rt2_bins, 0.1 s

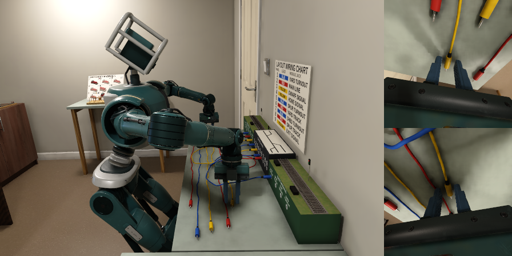R 393 -298 20, -2 -21 -98, 100 -10 0, 26. L 327 426 20, -1 21 -98, -100 -7 0, 26. Base. Camera 324 -1049 508, -6 95 -30, 100 5 -5

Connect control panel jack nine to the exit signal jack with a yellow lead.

0 128 127 126 128 128 128 214 128 128 126 128 128 128 214 128 128 128
